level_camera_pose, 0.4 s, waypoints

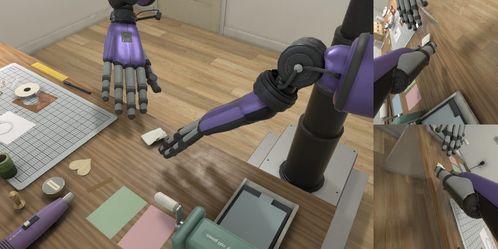R -204 680 926, -17 98 -11, 26 -6 -96, 52, tips 98 182 130, 47 251 169, 7 268 178, -31 254 171, -69 215 149. L 116 622 513, 1 94 -35, 83 -20 -52, 52, tips 97 -182 130, 46 -251 169, 8 -268 178, -30 -253 170, -68 -211 154. Camera 1438, 0 67 74, 100 -1 0
R449670482483598489526494404052t500500500i500500500m500500500r500500500l500500500 L529656378501594465583480448052t500500500i500500500m500500500r500500500l500500500

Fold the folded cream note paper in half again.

R447670485483598490526495403051 L530656377500594465583481448051t501500500m501500500l499496495
